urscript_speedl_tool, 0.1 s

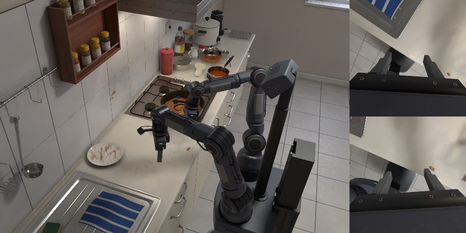R 87 1057 1350, -19 97 -12, -12 10 99, 73. L -45 1048 1137, -4 100 -3, -15 3 99, 73. Camera 1296, 2 59 81, 100 -3 0

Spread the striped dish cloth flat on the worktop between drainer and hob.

speedl(in_tool([0.125, -0.125, 0.162, 0.18, 0.24, -0.56]), a=5) # right
rq_move(102) # right
speedl(in_tool([0.127, 0.015, 0.121, 0.02, 0.00, -0.69]), a=5) # left
rq_move(103) # left
